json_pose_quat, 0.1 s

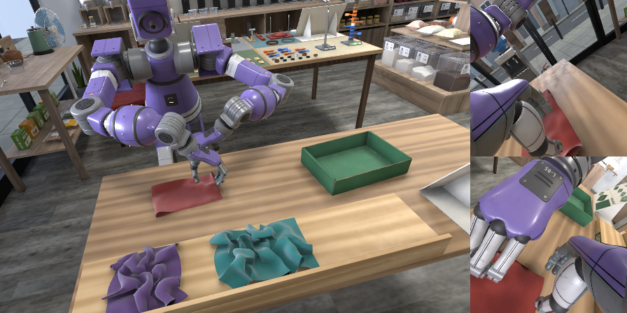R 533 82 82, 0 -13 -99, -1 99 -13, 48, tips 15 15 124, 21 78 125, 4 78 125, -13 79 122. L 431 86 83, 0 -14 -99, -1 99 -14, 48, tips 15 -15 124, 21 -78 125, 4 -78 125, -13 -79 122. Base. Camera 1264 55 658, -81 14 -57, 22 97 -7
{"right": {"position": [0.533, 0.082, 0.082], "rotation": [0.002, -0.003, 0.998, -0.067], "gripper": 0.048, "thumb": [0.015, 0.015, 0.124], "index": [0.021, 0.078, 0.125], "middle": [0.004, 0.078, 0.125], "ring": [-0.013, 0.079, 0.122]}, "left": {"position": [0.431, 0.086, 0.083], "rotation": [0.002, 0.003, -0.998, 0.069], "gripper": 0.048, "thumb": [0.015, -0.015, 0.124], "index": [0.021, -0.078, 0.125], "middle": [0.004, -0.078, 0.125], "ring": [-0.013, -0.079, 0.122]}, "base": [0.000, 0.000, 0.000]}

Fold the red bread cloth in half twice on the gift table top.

{"right": {"position": [0.534, 0.082, 0.082], "rotation": [-0.001, -0.003, 0.998, -0.069], "middle": [0.004, 0.079, 0.125]}, "left": {"rotation": [0.003, 0.003, -0.998, 0.069]}}
